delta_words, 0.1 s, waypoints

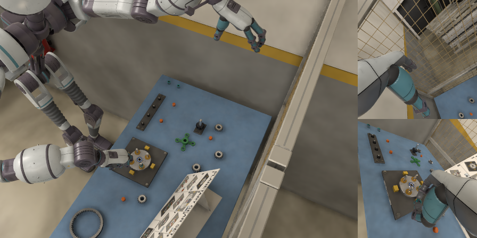R -277 1382 641, 0 100 0, 96 0 27, 3, tips 25 40 133, 27 72 136, 9 55 79. L 187 789 821, 15 98 10, -90 10 43, 119, tips 21 14 152, 30 -130 154, 6 -130 154. Camera 1458, -1 84 54, 100 1 0

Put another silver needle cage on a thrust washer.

R right 33 up 8 away 36 ccw 2 close 3t501505498i501495497m500499501 L right 0 tipaway 0
